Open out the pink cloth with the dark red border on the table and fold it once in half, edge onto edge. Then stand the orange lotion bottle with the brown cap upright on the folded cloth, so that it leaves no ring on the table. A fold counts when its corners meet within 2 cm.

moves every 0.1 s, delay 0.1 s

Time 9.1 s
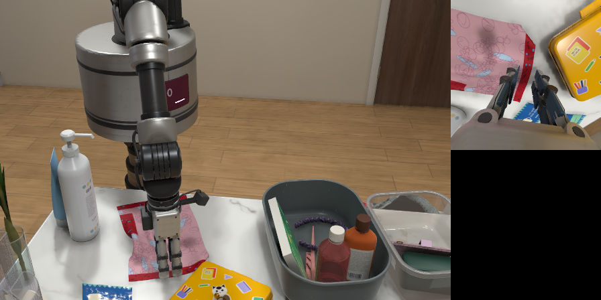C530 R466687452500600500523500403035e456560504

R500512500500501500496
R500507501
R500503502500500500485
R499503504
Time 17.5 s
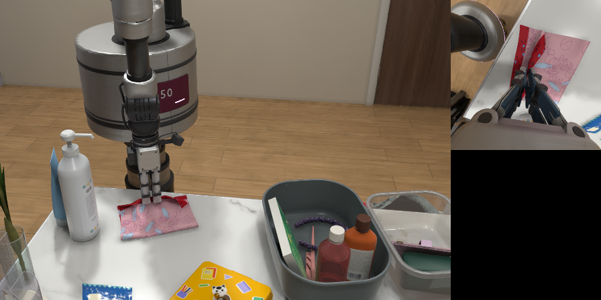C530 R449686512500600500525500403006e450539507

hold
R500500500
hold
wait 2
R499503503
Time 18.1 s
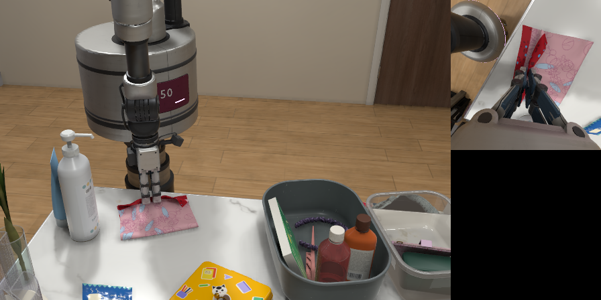C530 R449686513500600500525501403006e450540507

R499505506
R498506508
R499505506499499500518
R499503504
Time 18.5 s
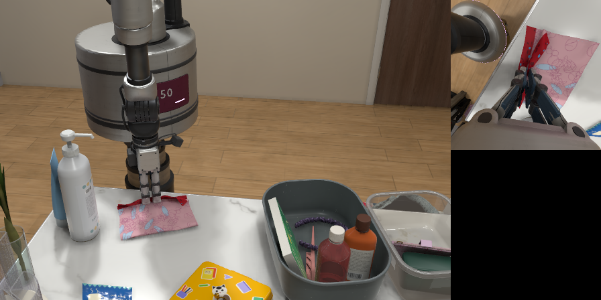C530 R448688515500600500525500403006e450542506

R500501502500500500500
hold
R500500500
hold
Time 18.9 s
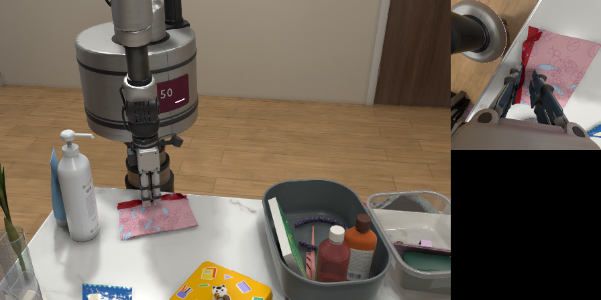C530 R448688516500600500526500403024e450543506

R501500501500500500508
R507500502
R514500503500500500520
R522501505
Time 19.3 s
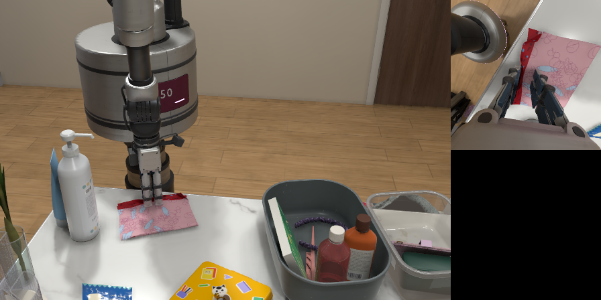C530 R450688516500600500525500403032e451543506

R526501506500500500514
R528501507
R527501507500500499496
R521501509
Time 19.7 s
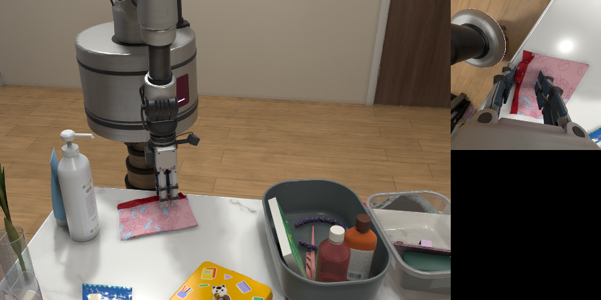C530 R460689519499600500525500403050e462543508

R514501510500500499485
R506501511
R502501513500500500479
R498502513
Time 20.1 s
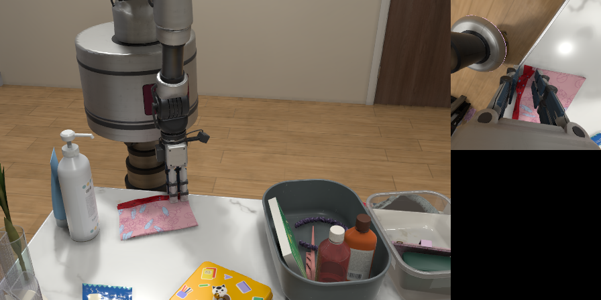C530 R465689523500600500525500403030e470544511

R498502513500500500494
R498504509
R499505505
hold
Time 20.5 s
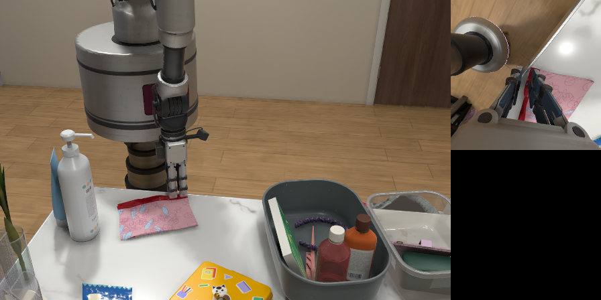C530 R464690527500600500525500403020e471546511

hold
R500497501
R500490501
R500480500
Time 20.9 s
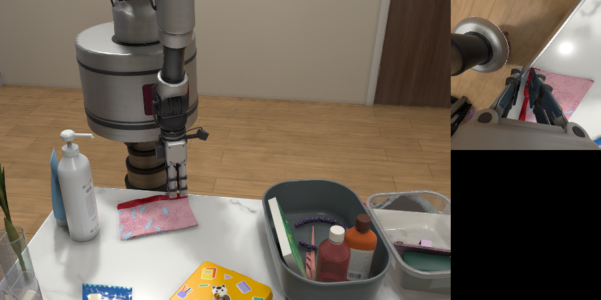C530 R464690527500600500525500403020e471546511

R500472500
R500468499
R500470500
R500477500
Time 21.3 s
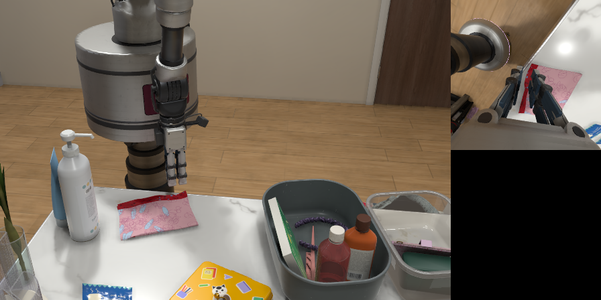C530 R464679527500600500525500403020e470535514

R500485501
R500492500
hold
hold
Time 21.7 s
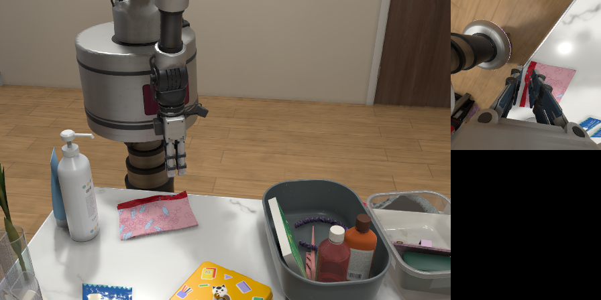C530 R464673528500600500525500403020e469528516

hold
R506496495500495500500
R513492490500490500504
R523486481500483500500
R529482476500478500507
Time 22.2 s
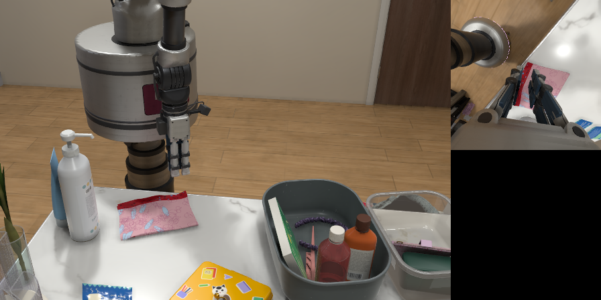C530 R468671525500600500534500406023e470526518

R535477471500473500500
R538475469500470500503
R540474467500469500500
R540475467500469500504
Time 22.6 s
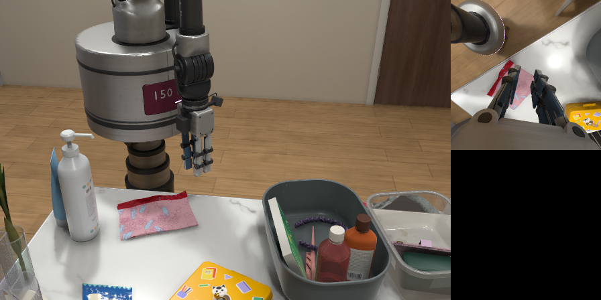C530 R482662514500600500566500425030e474518525

R541475468500469500500
R541474467500468500504
R541475468500469499500
R541475466500468499504
